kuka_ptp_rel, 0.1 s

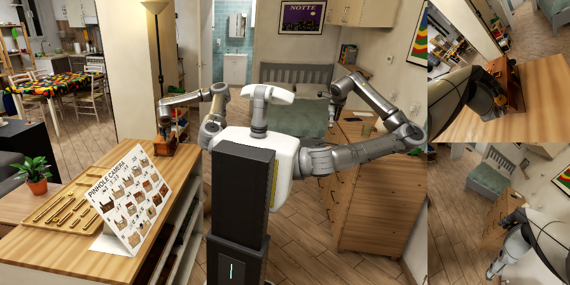R joints 76 71 -30 111 -102 102 -129, 546 -238 327, 0 0 -100, 100 0 0, 104, tips 9 -10 133, 25 112 135, 7 113 135, -11 113 131. L joints 102 34 112 112 -64 -72 -87, 355 664 117, 0 -1 -100, -71 -71 0, 29, tips 15 -28 134, 26 -74 135, 7 -73 135, -11 -44 66. Torso joints 696. Base. Camera -876 -262 808, 81 40 -42, 44 -90 0

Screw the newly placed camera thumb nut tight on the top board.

L: PTP_REL {A1 -0.09, A2 -2.87, A3 0.44, A4 0.22, A5 -2.07, A6 5.84, A7 10.10}
L: GRIP(27.7)
L: SET_ring({ring_x -0.1, ring_y -0.3, ring_z 1.2})
